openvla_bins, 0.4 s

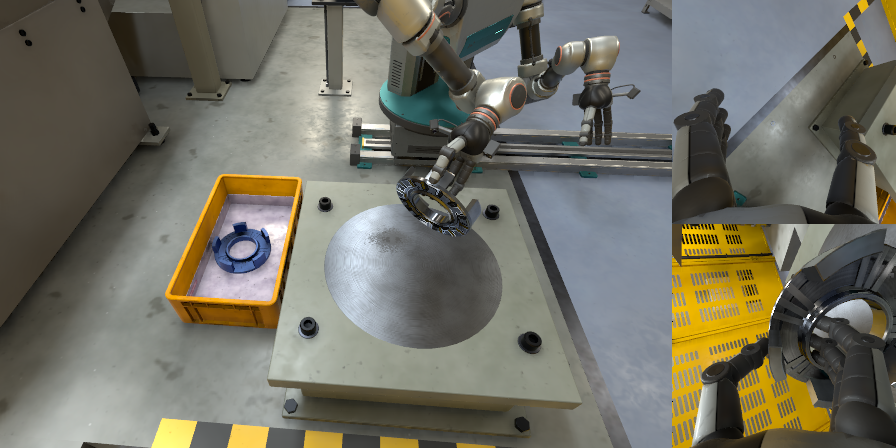R 196 -79 714, -62 77 -14, 29 39 87, 39, tips 0 -23 143, 23 41 148, 0 34 148, -23 41 148. L 725 -238 1034, 4 98 19, -74 16 -65, 126, tips 0 76 145, 23 -74 147, 0 -74 147, -23 -74 147. Base. Camera 931, -1 -68 -74

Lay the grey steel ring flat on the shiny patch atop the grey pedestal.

128 128 128 128 128 128 49 128 128 128 128 128 128 128 128 128 128 128 128 128 128 128 128 128 128 255 128 128 128 128 128 128 128 128 128 128 128 128 129 129 130
